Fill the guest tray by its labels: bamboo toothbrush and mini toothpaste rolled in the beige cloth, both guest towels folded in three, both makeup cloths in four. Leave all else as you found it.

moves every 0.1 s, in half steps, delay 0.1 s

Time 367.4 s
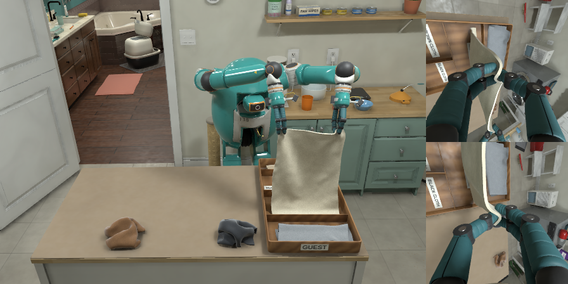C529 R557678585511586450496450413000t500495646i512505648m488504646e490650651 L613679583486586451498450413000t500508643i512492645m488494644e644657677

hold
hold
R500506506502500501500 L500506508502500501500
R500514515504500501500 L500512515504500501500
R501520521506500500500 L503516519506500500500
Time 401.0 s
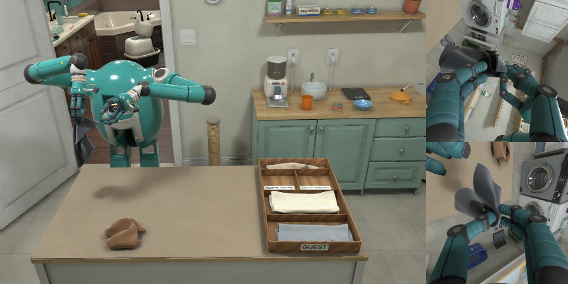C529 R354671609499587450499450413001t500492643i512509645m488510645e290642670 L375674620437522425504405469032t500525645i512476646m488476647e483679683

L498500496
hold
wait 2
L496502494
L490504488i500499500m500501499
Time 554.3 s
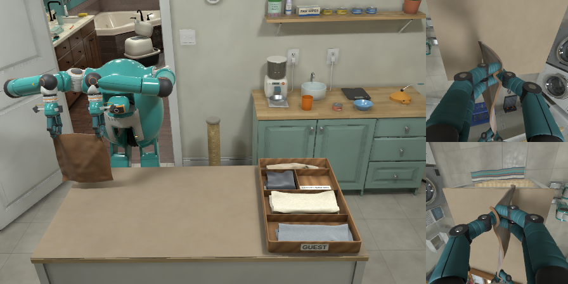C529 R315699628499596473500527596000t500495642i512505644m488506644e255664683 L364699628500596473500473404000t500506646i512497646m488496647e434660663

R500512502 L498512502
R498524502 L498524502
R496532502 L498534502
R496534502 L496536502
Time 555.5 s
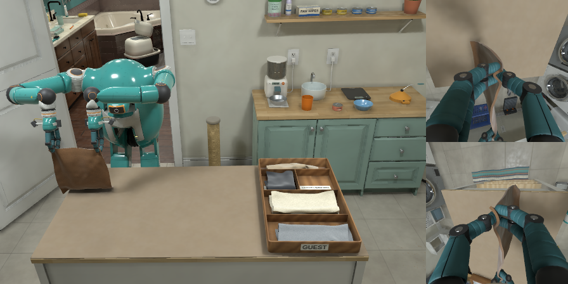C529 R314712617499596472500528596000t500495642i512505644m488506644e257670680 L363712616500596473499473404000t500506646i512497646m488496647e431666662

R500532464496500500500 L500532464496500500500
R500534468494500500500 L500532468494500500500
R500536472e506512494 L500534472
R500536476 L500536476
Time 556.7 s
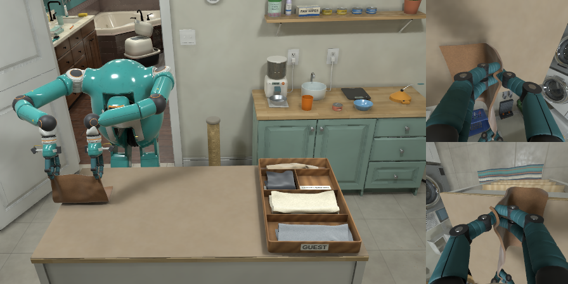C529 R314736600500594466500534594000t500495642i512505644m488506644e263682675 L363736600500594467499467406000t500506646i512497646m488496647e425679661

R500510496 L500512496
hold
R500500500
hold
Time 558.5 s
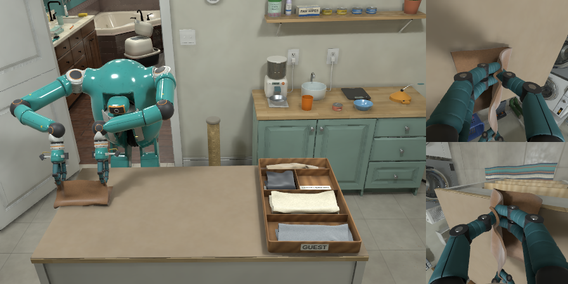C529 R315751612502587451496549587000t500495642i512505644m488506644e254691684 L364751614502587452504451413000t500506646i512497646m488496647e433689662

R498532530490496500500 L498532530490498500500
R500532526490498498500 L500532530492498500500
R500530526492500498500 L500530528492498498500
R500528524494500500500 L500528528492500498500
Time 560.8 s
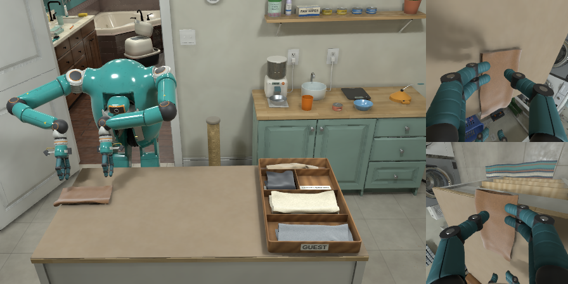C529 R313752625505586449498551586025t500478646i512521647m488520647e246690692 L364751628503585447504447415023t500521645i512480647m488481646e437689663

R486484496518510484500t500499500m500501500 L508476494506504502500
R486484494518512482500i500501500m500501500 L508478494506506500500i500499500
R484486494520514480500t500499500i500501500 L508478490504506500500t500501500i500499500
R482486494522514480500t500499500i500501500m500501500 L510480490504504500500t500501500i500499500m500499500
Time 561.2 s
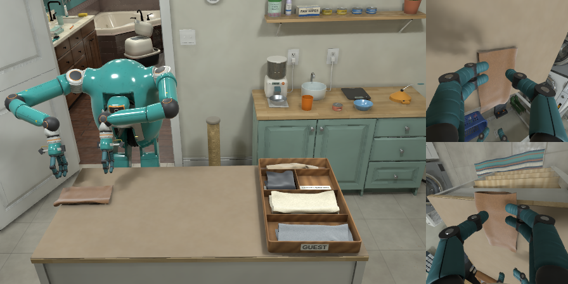C529 R310748624512591459511539591027t500477646i512522647m488522647e244687693 L366745627501587451501451413027t500523645i512479647m488478646e440686663

R482488494522514480500i500501500 L512482490506504500500i500499500
R482488492524516478500t500499500i500501500m500501500 L512480488t500501500i500499500
R482490492524516476500 L512482490504504500500i500499500
R482492494524514476500t500499500i500501500m500501500 L512484492506504500500t500501500i500499500m500499500
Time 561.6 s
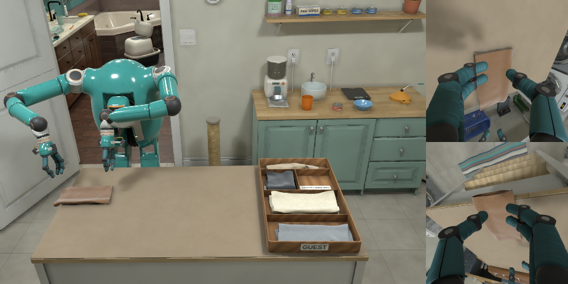C529 R306745623525593475529517594030t500476646i512523647m488523647e243685695 L368740624499589454498454411029t500524645i512477647m488477646e443682663

R482492494524516478500 L512484490504502502500
R484492492524516478500t500499500i500501500m500501500 L510482490504504502500t500501500i500499500
R484494492524514478500 L512482492504504500500
R486496492524514478500i500501500m500501500 L512484494504502500500t500501500i500499500m500499500
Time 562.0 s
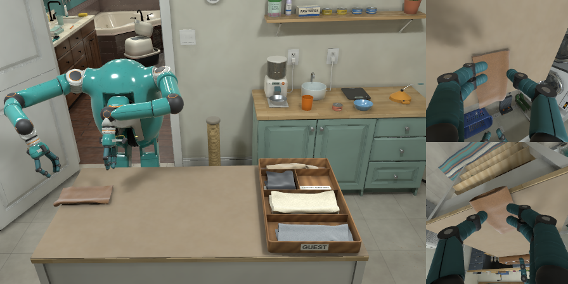C529 R303743622538592487540497592031t500475646i512523647m488523647e243686694 L371737623497590457497457410031t500525645i512477647m488476646e445681664

R486496492522514480500e508504492 L510482494504502500500
R488494494520514482500t500499500m500501500 L508480494t500501500i500499500
R490494494520514480500 L510480496502502500500
R490498494522514480500i500501500 L510484498504502502500i500499500m500499500
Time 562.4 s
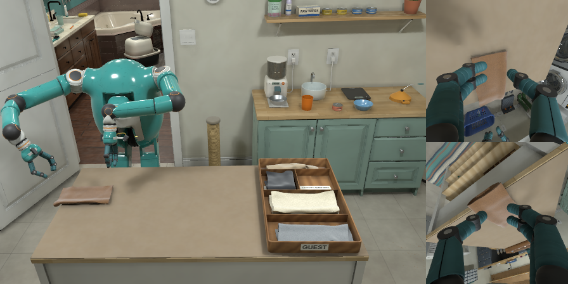C529 R300741621551586497547475585033t500475646i512524647m488524647e245688693 L373733621496591460495460409033t500526645i512476647m488476646e447678664

R488496492522514480500 L510482498
R490496494522514480500t500499500m500501500 L510480498504500500500t500501500i500499500
R490498494522514480500 L508478498504500500500
R490498492522514480500i500501500 L508478498504500502500m500499500
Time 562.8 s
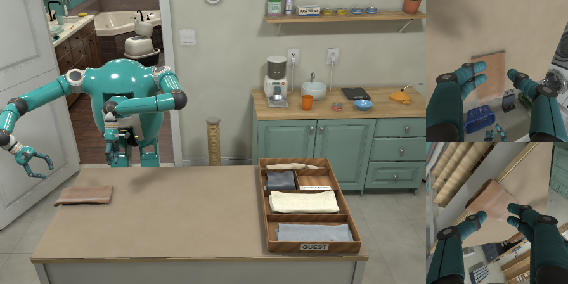C529 R298740619566575505550451572034t500474646i512525647m488525647e248692690 L375728621495593463495462407034t500526645i512475647m488475646e450675665

R490498492524514478500 L510480498
R492498494524516478500t500499500m500501500 L510478496502500502500t500501500i500499500
R492498494524516478500 L508478498504500502500
R490498494524514478500 L510480498
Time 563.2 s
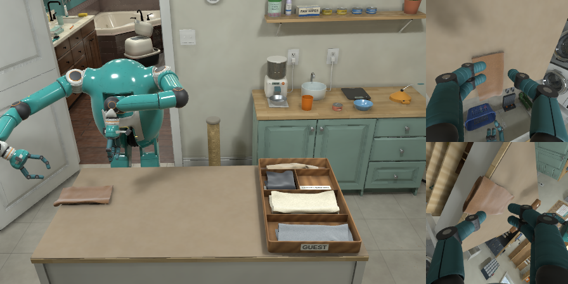C529 R296739618578562509548432555036t500473646i512526647m488526647e252696687 L377724620494593465495464407036t500527646i512474647m488474647e452673666

R492498492522514480500 L510482498502500500500
R492498492522514480500i500501500 L510480498504502500500m500499500
R492498494522514480500 L508480498
R494498494522514480500 L508482498502500502500
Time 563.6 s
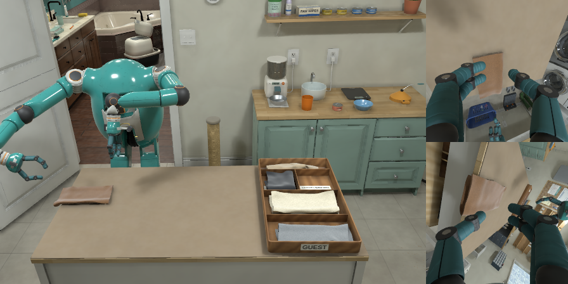C529 R294739616588546509540416537037t500472646i512526647m488526647e258700683 L379719620493594467495467406037t500528646i512474647m488474647e453671666

R494500494520514480500 L508482498502500502500
R494500494520512482500t500499500m500501500 L508482498t500501500i500499500m500499500
R494498494518512484500e532506480 L506482498502500500500
R496498494518512484500 L506484498
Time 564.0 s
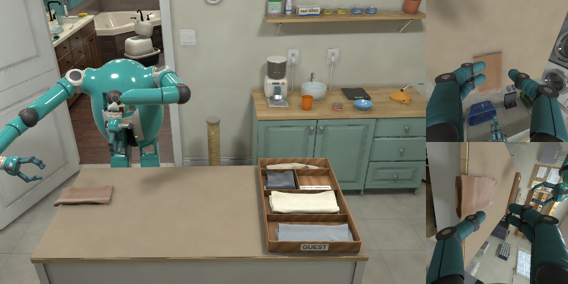C529 R293738615594533506531407522037t500472646i512527647m488526647e264702679 L381716620492594468495468406037t500528646i512474647m488473647e454670667

R496498498516510486500 L506486500502500500500
R500496500510506490500i500501500 L506488498
R498500502508504494500 L506488498502500502500
R498500500508504492500e510504494 L504490500
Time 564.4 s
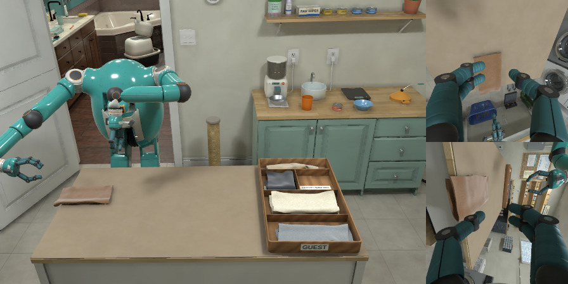C529 R292737614598522502522403509038t500472646i512527647m488527647e269702676 L382712619492595469495469405039t500528646i512473647m488473647e455668667

R500498500506504494500e512502494 L504492500502500500500e502488502
L504494500
R500496498
Re500504500
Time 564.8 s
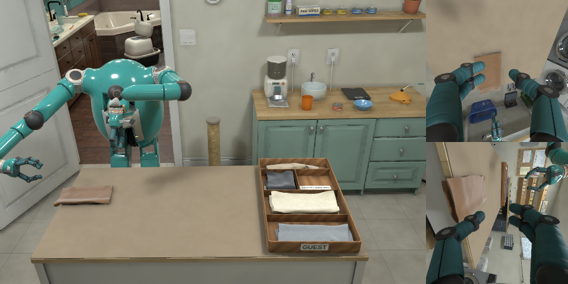C529 R292736614598519500519402505039t500472646i512528647m488527647e271702675 L383710619492595470495470405039t500528646i512473647m488473647e455666667

hold
hold
R500500500 L500502500
R498518502e516504484 L500518498502500500500e500520492
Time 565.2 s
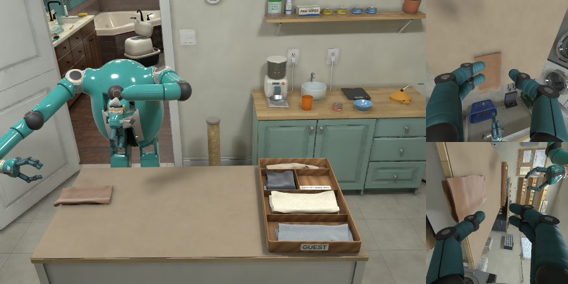C529 R292737614598519500519402505039t500472646i512528647m488527647e271703675 L383711619492595471495470405039t500528646i512473647m488473647e455666667

R498560504508500500500e524532474 L498538498504500500500e502546480
R502612508516498500500e506576484 L500554498504500500500e504566472
R498638512518500500500e472608510 L500552498e508572472
R498640516518500500500e472608518 L500546500e506570476
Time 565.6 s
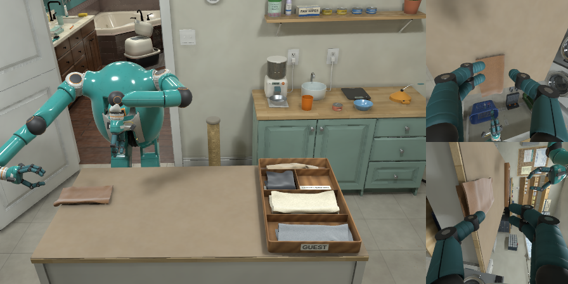C529 R293755616598519502519402497039t500472646i512528647m488527647e271718674 L383721619492596473495473404039t500528646i512473647m488473647e456680662

R498622518516500500500e488592508 L498538502e502564478
R500612516514500498500e500582500 L500540500e502562480
R498602514512500500500e500576500 L502538500e500560484
R498592514510498500500e500570500 L500536500e500558486
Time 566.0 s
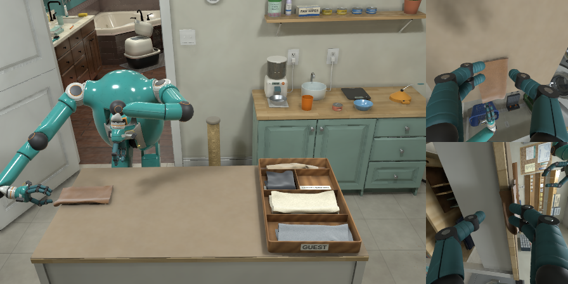C529 R292780620598519503519403486039t500472646i512528647m488527647e269734675 L383729619492596473495472404039t500528646i512473647m488473647e457691659

R498584516510498498500e500566500 L500532500498500500500e498556486
R498574514508498498500e502562498 L500530500e498554488
R500554508506498500500e536542470 L500522500498500500500e496548488
R500528504e534520470 Le496530492
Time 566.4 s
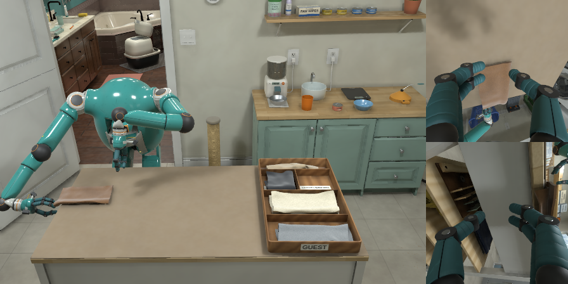C529 R292799624598518505519404479039t500472646i512528647m488527647e269749674 L383737619492596472495471404039t500528646i512473647m488473647e457703656

L500500500498500500500
hold
hold
hold
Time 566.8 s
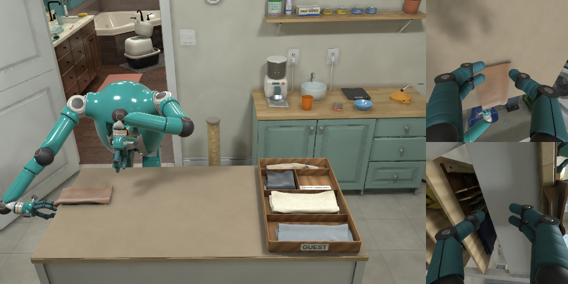C529 R292802624598518506519404478039t500472646i512528647m488527647e274752670 L383738619492595470495470405039t500528646i512473647m488473647e456707655

hold
R500502500500500498500
R504498496498502496500
R508490490496502494500
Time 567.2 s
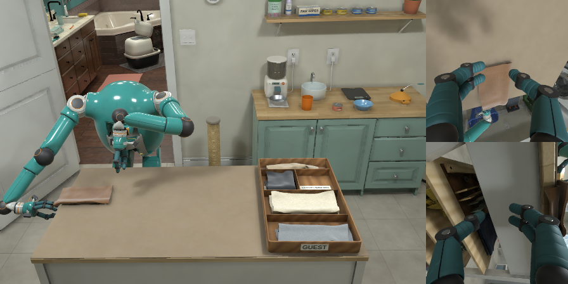C529 R292802624598517506518404478039t500472646i512528647m488527647e272752672 L383738619492595471495470405039t500528646i512473647m488473647e456707655

R516480482494502490500
R516470478492504486500e478504516
R516458474490506484500e472506522
R512446472488506484500e468508526
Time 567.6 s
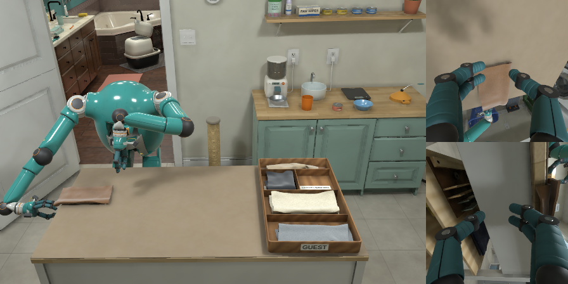C529 R295798621599511503511402482039t500472646i512528647m488527647e270753673 L383738619492595471495470405039t500528646i512473647m488473647e456707655

R506436472486506486500e468506528
R504432476486506488500e468506528
R500430480486506488500e472504526
R496438488488506490500e476506522
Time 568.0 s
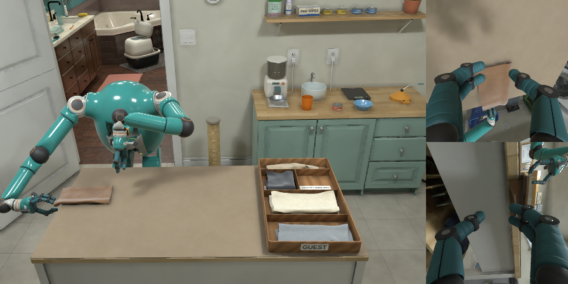C529 R297784614600500499500400492039t500472646i512528647m488527647e263754679 L383738619492595471495470405039t500528646i512473647m488473647e456707655

R496452492490504494500
R496470496494502496500
R498488498
R500498500
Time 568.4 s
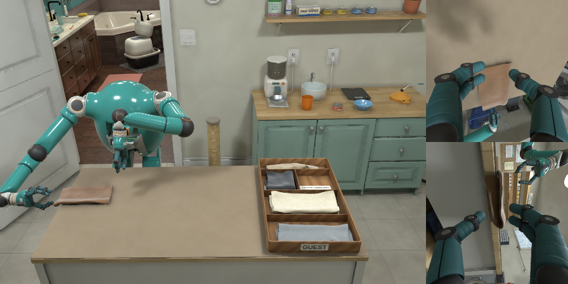C529 R296773612600495496495400500039t500472646i512528647m488527647e259754683 L383738619492595471495470405039t500528646i512473647m488473647e456707655

hold
hold
R506502500498500500500t500498500i500501500m500502500
R514502500t500497500i500503500m500503500
R520502500t500497500m500503500
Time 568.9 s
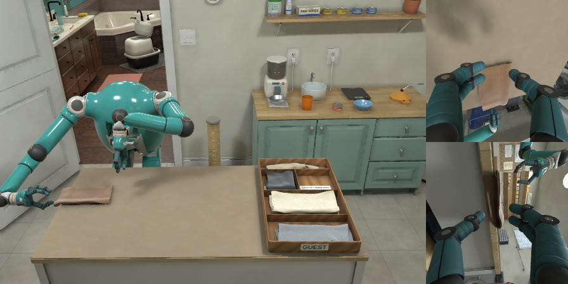C529 R297772612600495496495400500039t500471646i512528647m488527647e259754683 L383738619492595471495470405039t500528646i512473647m488473647e456707655

R522502500t500497500m500503500
R524500500t500497500i500503500m500504500
R526500498
R524502498t500496500i500504500m500504500
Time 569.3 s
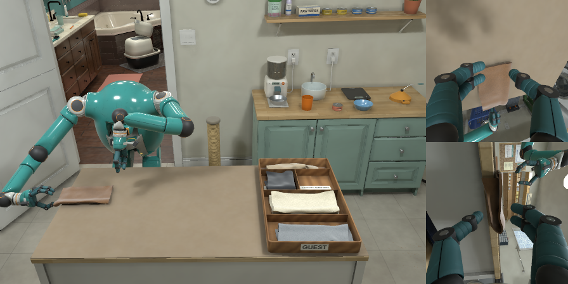C529 R302773612600495496495400501046t500468646i512531647m488531647e259756685 L383738619492595471495470405039t500528646i512473647m488473647e456707655

R522502500
R518500500t500497500i500503500m500503500
R514500500
R508500500
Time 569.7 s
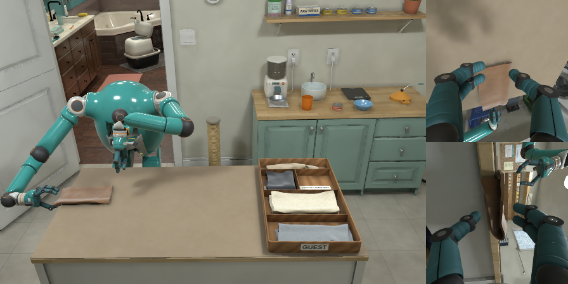C529 R307773612600495496495400501054t500464646i512534647m488535647e260758686 L383738619492595471495470405039t500528646i512473647m488473647e456707655

hold
hold
R506500498
R514500498
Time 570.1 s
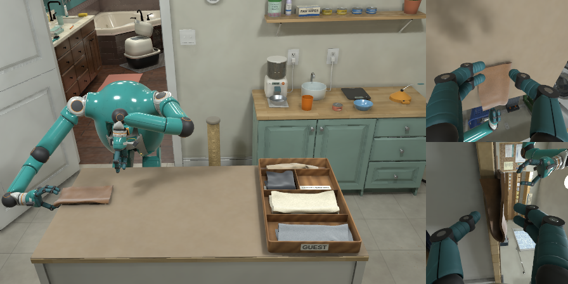C529 R308773612600495496495400501055t500464646i512535647m488536647e260759686 L383738619492595471495470405039t500528646i512473647m488473647e456707655

R516500498
R514500498
R510500500
hold
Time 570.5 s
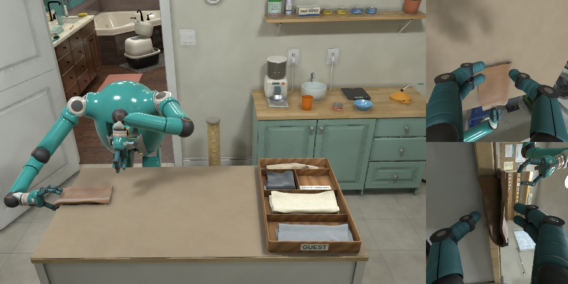C529 R311773611600495496495400501055t500464646i512535647m488536647e261759686 L383738619492595471495470405039t500528646i512473647m488473647e456707655

hold
Rt500501500i500499500m500499500
hold
Rt500505500i500495500m500495500
R500498500t500504499i500497499m500497499
R500496500t500511497i500491498m500491498
R500496500t500505500i500494500m500494500
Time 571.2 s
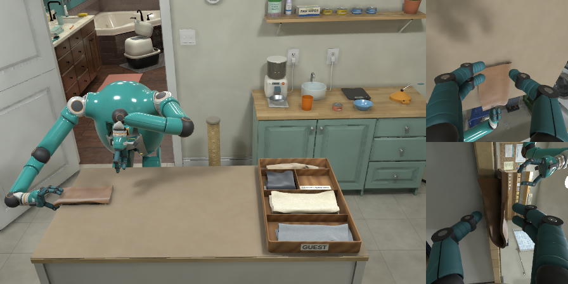C529 R311773612600495496495400501047t500468645i512531647m488532647e261759686 L383738619492595471495470405039t500528646i512473647m488473647e456707655

R500496500t500508500i500492500m500492500
R500496500t500502502i500496501m500496501
Rt500507500i500495500m500492500
R500498500t500504500i500495500m500495500
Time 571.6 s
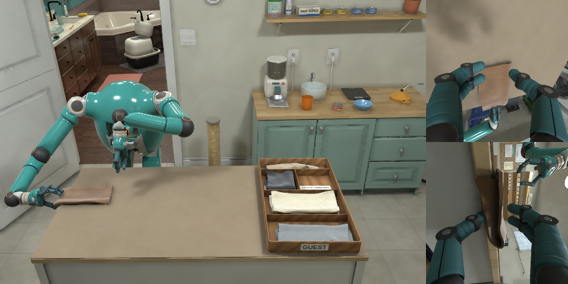C529 R311772612600495496495400501033t500475645i512524646m488525646e261759687 L383738619492595471495470405039t500528646i512473647m488473647e456707655

R500498500t500509500i500491500m500492500
R500496500t500505500i500495500m500495500
Rt500505500i500495500m500495500
Rt500505500i500495500m500495500
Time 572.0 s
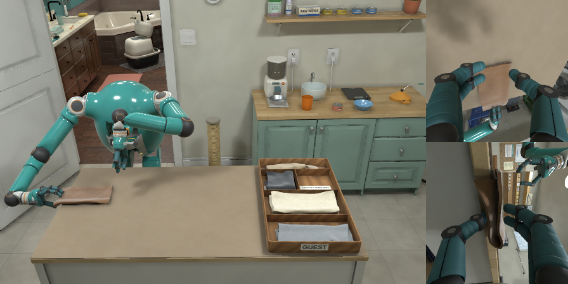C529 R311771612600495496495400501017t500483645i512517647m488517647e260759687 L383738619492595471495470405039t500528646i512473647m488473647e456707655

R498500500t500505500i500495500m500495500
Rt500505500i500495500m500495500
R500498498t500505498i500496498m500496498
Rt500513494i500490496m500490496
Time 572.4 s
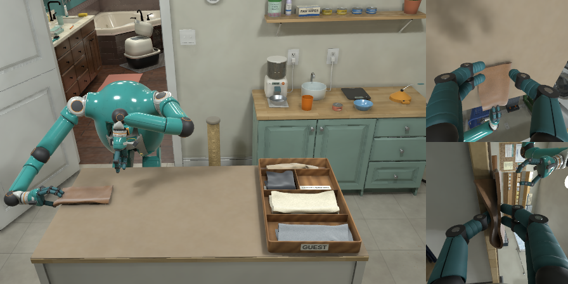C529 R311771612600495496495400501008t500487645i512513647m488513647e260759687 L383738619492595471495470405039t500528646i512473647m488473647e456707655

Rt500518491i500486494m500486494
Rt500517491i500486494m500486494
Rt500520490i500484493m500484493
Rt500520489i500484493m500484493
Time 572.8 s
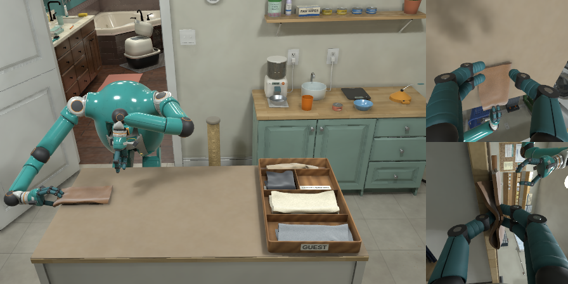C529 R311771611600495496495400501001t500492644i512509645m488509645e261759686 L383738619492595471495470405039t500528646i512473647m488473647e456707655

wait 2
R502488500500502506500 L508498502500502500500
R504476500500502514500 L518496506500504498500e522486510
R508464502500502520500e462472513 L524494508500504498500e528474514
R510458502500502524500 L528492508500506500500e530480516
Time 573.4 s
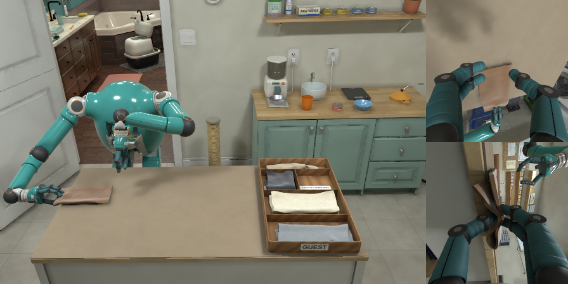C529 R312768611600502495502400500000t500492644i512509645m488509645e256756689 L386737620492595471493470405039t500528646i512473647m488473647e460704656

R510456502502502526500i500484493 L532492508502506500500
R512456502502502528500 L532492508502506500500
R516456502500502528500 L532492508500506498500
R518458502502502530500 L530494508500506498500
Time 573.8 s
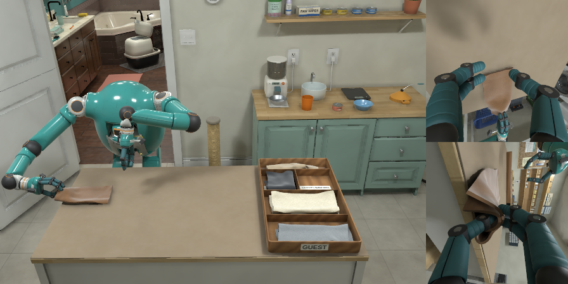C529 R314759612598520494520402499000t500492644i512509645m488508645e249749690 L392736621491595472489471405039t500528646i512473647m488473647e465703659

R520456500504504532500 L532492508500506500500
R524454500502504532500 L534492508500508500500
R528454502502504534500 L534492510500508498500
R530454502504504534500 L534492510500506498500
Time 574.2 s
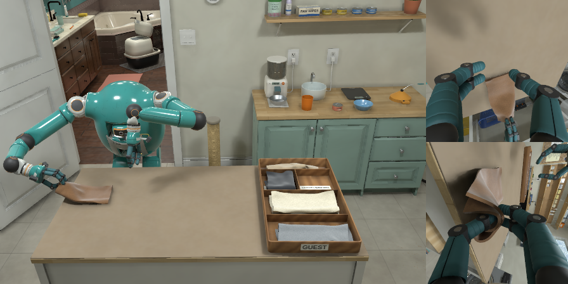C529 R319749612589545492545411496000t500492644i512509645m488508645e244734686 L400734623490595472483470406039t500528646i512473647m488473647e473702665

R532454502504504534500e504432468 L536492508502506498500
R532458500502504532500m500485493 L536492508502508500500
R534456500502504528500 L536492510500508500500
R534458500504504526500 L536492510500506498500
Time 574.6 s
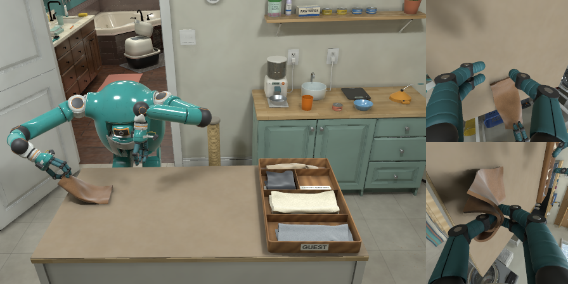C529 R325741612576564491564423493000t500492644i512509645m488508645e246724680 L406732625489596473479471407039t500528646i512473647m488473647e478701669

R536458502504506524500 L538490509500506498500
R540456501504508522500 L540490509500508498500
R544456501504506520500 L542490511500510500500
R546456499502506518500 L542490509500508500500
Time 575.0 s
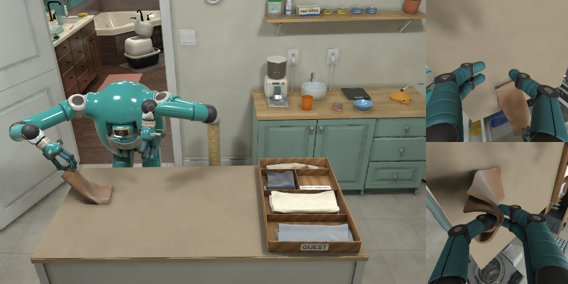C529 R334731612561579490577438486000t500492644i512508645m488508645e255712669 L416730627489596473472471408039t500528646i512473647m488473647e486699677

R546458499502506516500 L542492509502508498500
R546462499504506516500 L542490509502508498500
R544464499504508518500 L538490509500508498500
R540466499502508518500 L534492510500506498500
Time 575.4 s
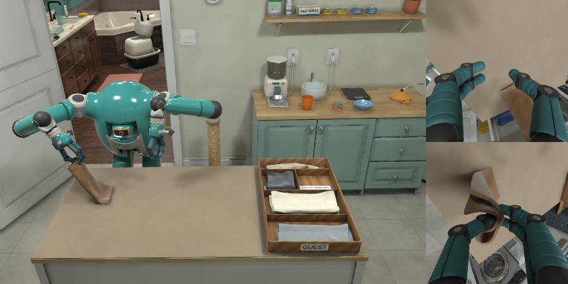C529 R344722612550586489584449481000t500491644i512508645m488508645e266704661 L425728630488596475466472410039t500528646i512473647m488473647e491697685

R534472502500502518500 L528494508500506500500
R530478502496496518500 L524494506500506500500
R526480500492490516500 L520494506
R526480502488482514500 L518496504500502498500
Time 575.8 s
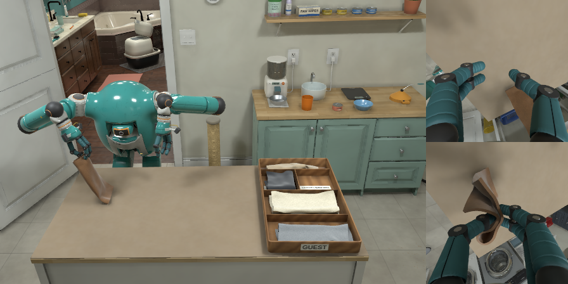C529 R350717612539591488589460480000t500491644i512508645m488508645e274698658 L431727631487596475462472412039t500528646i512473647m488473647e494696689

R524482502484478514500 L518496504500504500500
R524482502484476514500 L518496504500504500500
R522484502484474514500e524474496 L516496504
R520486504482474514500 L514496504500502500500
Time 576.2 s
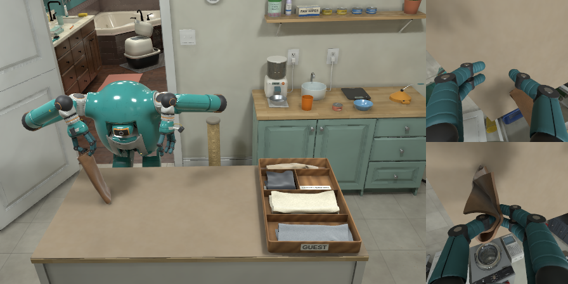C529 R356712612530594483595470501000t500491644i512508645m488508645e282692655 L435726632487596475460472413039t500528646i512473647m488473647e496694694

R518486502482474516500 L512496504500504500500
R516490502484474516500 L510498504
R514492504484474514500 L510498502
R510496504484476514500 L510498502500502498500
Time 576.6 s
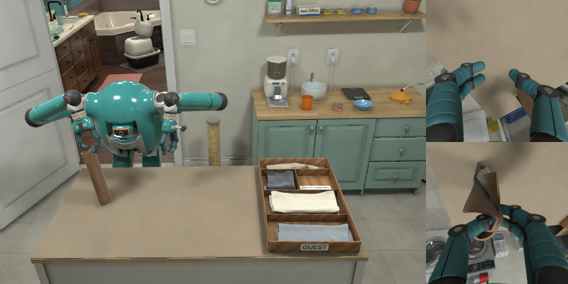C529 R360710613523595477596483523000t500491644i512508645m488507645e286688655 L438725633486596475458472414039t500528646i512473647m488473647e497693696

R508496502486476514500 L508498502
R508498502492474516500 L506498500
R508500504494472518500 L506498500
R506502502496472518500 L506500502502502500500
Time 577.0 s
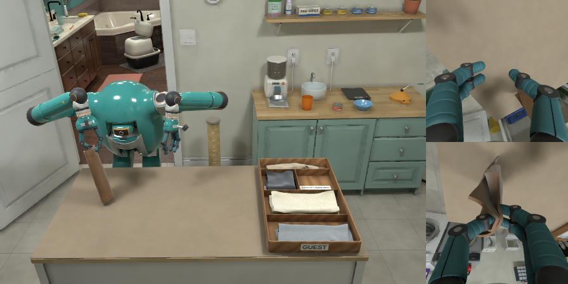C529 R361709613518594472591495540000t500492644i512508645m488507645e289687654 L439724633487596475457472414039t500528646i512473647m488473647e497692697

R506500502496470518500 L504500502
R506500502496470518500 L504498500
R504500502496470518500i500484493e514476504 L504498502
R504502504496470518500e508468508 L504500502
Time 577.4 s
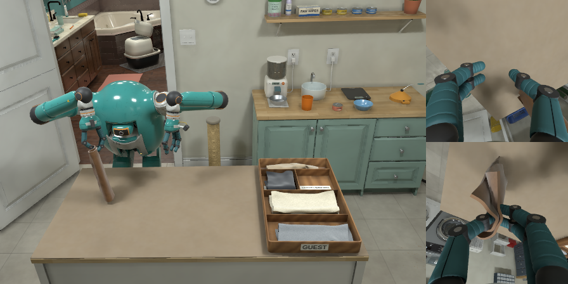C529 R362710614510596473578510562000t500492644i512508645m488507645e293683654 L441724633487596476457473414039t500528646i512473647m488473647e498692698

R504500504496472518500 L504498502498502500500
R504500504496472518500 L504498500
R504502502496474516500
R504500502496476514500e506482506 L502500500
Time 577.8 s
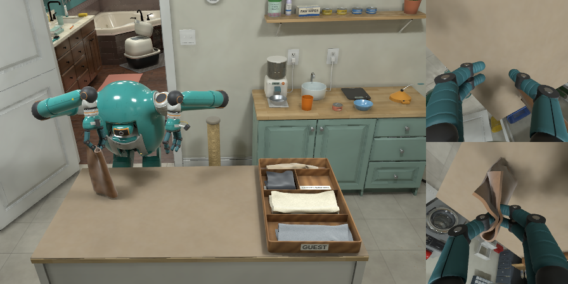C529 R363710614503596472563520575000t500491644i512508645m488507645e296680655 L441724634486596476456472415039t500528646i512473647m488473647e498692699

R502500502498480512500e506474508 L502500502
R502500502498482512500 L502498502
R502500502498486510500
R500500502498490506500 L502500500
